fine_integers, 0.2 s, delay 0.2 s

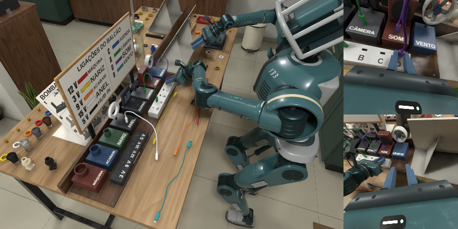R 510 -314 213, 73 33 -60, 42 -91 0, 27. L 600 -140 72, 80 0 -60, 0 -100 0, 16. Base. Camera 247 817 886, 22 -64 -73, -94 -33 0
51043,-31426,21291,-25921,-5692,-12936,2673,59954,-14026,7210,-28052,77,-14090,1572,0,0,0

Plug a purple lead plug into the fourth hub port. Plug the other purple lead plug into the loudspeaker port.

51078,-31438,21252,-25922,-5689,-12929,2673,59710,-13998,5262,-28110,91,-13972,0,-2,18,0
